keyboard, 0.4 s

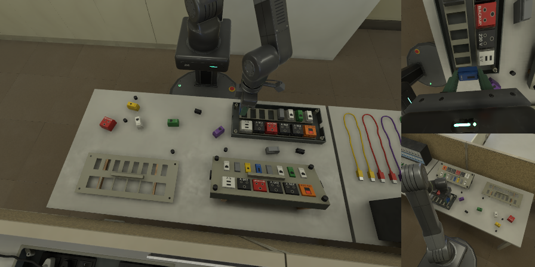R 152 627 399, -1 100 0, -12 0 -99, 44. Base. Camera 1430, -2 91 42, 100 2 0

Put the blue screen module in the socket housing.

> d100 f3 q1 x12
